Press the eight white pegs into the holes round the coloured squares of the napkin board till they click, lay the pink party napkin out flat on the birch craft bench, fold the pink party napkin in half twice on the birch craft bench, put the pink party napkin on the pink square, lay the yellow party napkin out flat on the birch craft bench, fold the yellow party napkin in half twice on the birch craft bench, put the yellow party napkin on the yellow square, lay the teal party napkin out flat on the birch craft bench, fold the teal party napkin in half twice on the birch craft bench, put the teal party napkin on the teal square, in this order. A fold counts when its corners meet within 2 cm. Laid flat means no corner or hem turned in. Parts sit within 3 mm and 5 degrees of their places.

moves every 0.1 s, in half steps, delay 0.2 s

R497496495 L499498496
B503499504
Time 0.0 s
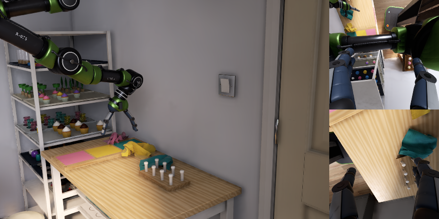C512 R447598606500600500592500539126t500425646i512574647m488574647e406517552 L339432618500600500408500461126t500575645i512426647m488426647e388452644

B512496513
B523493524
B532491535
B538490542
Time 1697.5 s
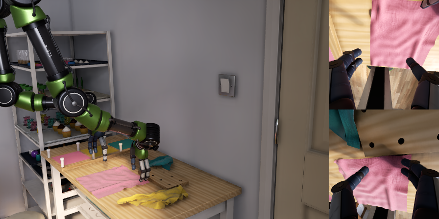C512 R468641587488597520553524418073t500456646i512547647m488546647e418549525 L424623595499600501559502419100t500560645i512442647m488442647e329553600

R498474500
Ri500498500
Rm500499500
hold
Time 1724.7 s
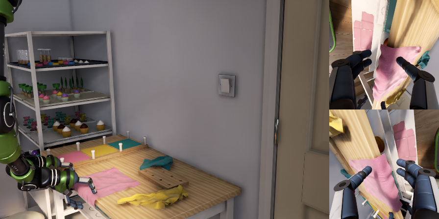C512 R420648543552578534426561473056t500463646i512536647m488536647e381547467 L392648581550578537556438555055t500537645i512464646m488464646e311553591

R504500501 L501500504
R509500504 L507500507
R515500507 L511500514
R518498510498502498500 L515498517
R520498510 L517498520
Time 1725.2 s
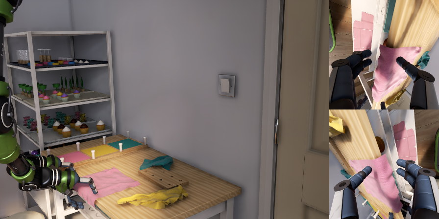C512 R421649543552578534426561473056t500463646i512536647m488536647e380547467 L393648582550578537556438555055t500537645i512464646m488464646e311553591

R520498510 L517500520
R523498509 L518500520
R523498509 L517498520
R523496509 L517494520
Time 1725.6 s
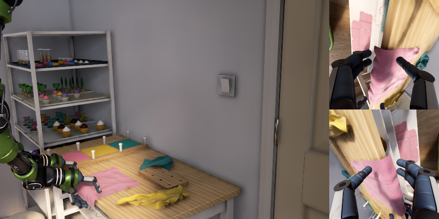C512 R425648545553578533426562473056t500463646i512536647m488536647e375548469 L396648585550578537556438555055t500537645i512464646m488464646e311553591

R519492508500500502500 L513488517
R513484507497500504500 L510482512498500502500
R509478506497500505500 L507478507497500505500
R505474505494500511500 L505474505492500511500
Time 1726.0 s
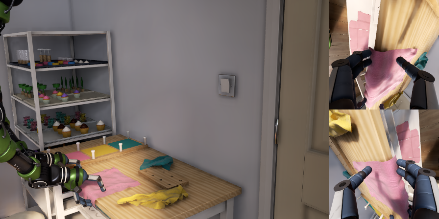C512 R429648546553578533426561473056t500463646i512536647m488536647e370548471 L398647588550578537556438555055t500537645i512464646m488464646e310553591

R503472505491500515500 L504472503491500515500
R503474505491500515500 L504476503489500514500
R501478504491500513500 L504480503491500513500
hold
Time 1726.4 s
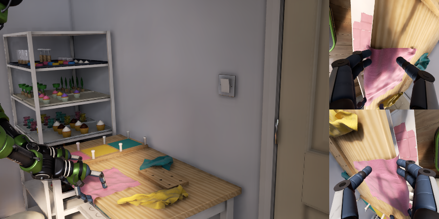C512 R430644547548583530422555471056t500463646i512536647m488536647e367547469 L399643589545583534560444558055t500537645i512464646m488464646e306553593

hold
hold
R500498500
hold
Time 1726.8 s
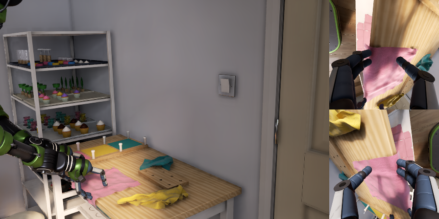C512 R430642548544586527420551469056t500463646i512536647m488536647e364546468 L400642589541586531562449559055t500537645i512464646m488464646e304553594

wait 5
R498498500t500493500i500507500m500507500 L498498498t500508500i500492500m500492500
R495498497502500498500t500488500i500512500m500512500 L493496495500500498500t500513500i500488500m500488500
R491496492 L489494492t500511500
R488496489503498496500 L487494491501502496500
R488494489 L487496491i500497500
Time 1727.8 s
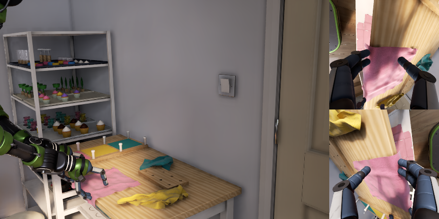C512 R430641547544586527420551469066t500458646i512541647m488541647e364546468 L400641589541586531562448559067t500543645i512459646m488459647e303553594

R487496491 L488496489503500496500t500501500
R487496493502500498500 L490496490503500496500
R489496492503500496500 L490496488
R489498492503500496500 L490496490503500496500
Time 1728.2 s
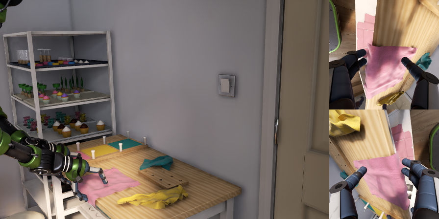C512 R428641546545585529421553469079t500452646i512547647m488547647e365545465 L398640588543585532561447558079t500549645i512452646m488453646e302552595

R489502492503500496500 L490500490503500496500
R487504493503500495500 L487502491503500495500
R487506493503500495500 L489506492503500495500
R487506493505500495500 L489506492503500495500
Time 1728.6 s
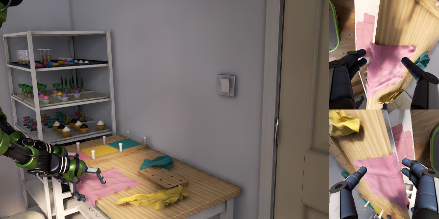C512 R426640545546583530422554470079t500451646i512547647m488547647e367544463 L396640586545583533560445558079t500549645i512452646m488453646e303552596

R489508492505500495500 L491508492503500495500
R491510492503500495500 L491510494503500495500
R493512495503500495500 L491512494503500495500
R493512496503500495500 L491514494505500495500
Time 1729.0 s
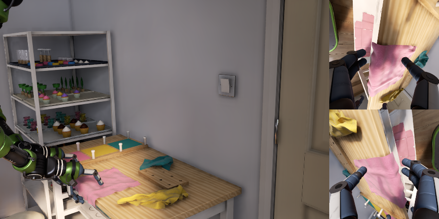C512 R424641543549581532423558472079t500451646i512547647m488547647e371544462 L394641584547581535558442556079t500549645i512452646m488453646e304553596

R493512496503500495500 L493514495
R493514496503500495500 L495514495503500496500
R496514497 L496514497503500496500
R498514500 L496514499
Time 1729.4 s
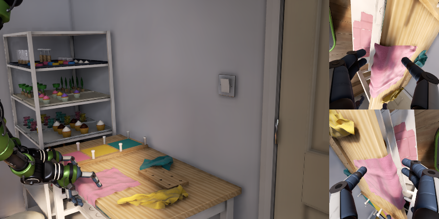C512 R423643542552579534425561473079t500451646i512547647m488547647e375545463 L393643583550579537557439555079t500549645i512452646m488453646e306553595

R498514500500500498500 L498514500
R498514500 L498514500
R498514500500500498500 L498514500500500498500
R498514502 L498516502
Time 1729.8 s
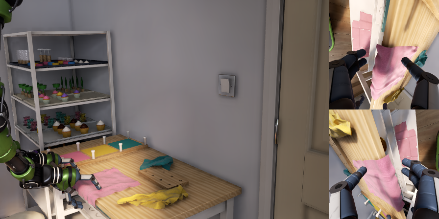C512 R423646542553577535426562474079t500451646i512547647m488547647e377546465 L393646583551577538556437554079t500549645i512452646m488453646e308553593

R498514500 L500516500
R498514500500500498500 L500514500
L500508500
hold
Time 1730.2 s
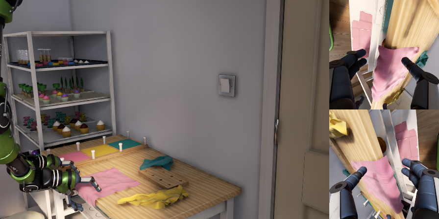C512 R423648542554577535427563474079t500451646i512547647m488547647e378547467 L393648583552577538555436554079t500549645i512452646m488453646e310553591

hold
hold
R500498502t500505500i500495500m500495500 Lt500495500i500506500m500505500
R499496504
R498494508m500495500 L500498500t500495500m500505500
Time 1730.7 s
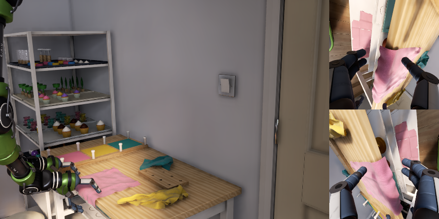C512 R422650542554576535427563474079t500451646i512547647m488547647e379548469 L393649583552577538555436554079t500549645i512452646m488453646e311553590

R496498509t500505500i500495500m500495500 L500500500502500500500t500495500i500505500m500505500
R496502509t500505500i500495500m500495500 L500506500t500495500i500505500m500505500
R496506509t500501500i500499500m500499500 L500510500t500494500
R496510507t500511498i500491499m500491499 L502512500t500499500i500501500m500501500
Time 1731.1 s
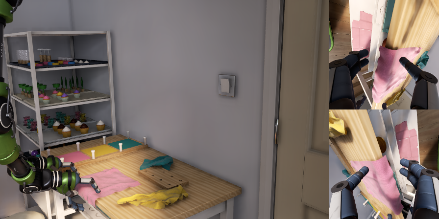C512 R422649543554576535427563474069t500457646i512543647m488542647e379548469 L393649583552577538555436554068t500543645i512458646m488458646e311553590

R497512505t500502500i500498500m500498500 L500512500t500492499i500506500m500506500
R497512504t500512498i500491499m500491499 L500512500t500500501i500501500m500501500
R498508502t500496500i500502500m500502500 Lt500501500
Rt500496500
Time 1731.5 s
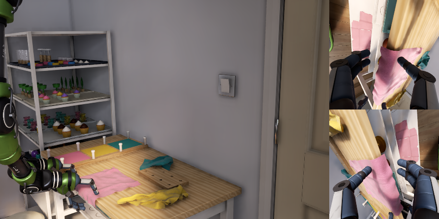C512 R422651544554576535427564474055t500464645i512536646m488536646e380548471 L393651583552577538555436553060t500539645i512462646m488461646e313553589

R498502500t500494501 L500502500
hold
hold
hold
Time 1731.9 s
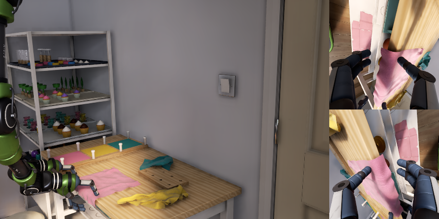C512 R422652545554576535427563474058t500462645i512537646m488537646e380549472 L393652583552577538555436553060t500539645i512463646m488462646e314553588

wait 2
R500500500 L498500500
hold
R500502500 L498502500
hold
R498502502 L500502500
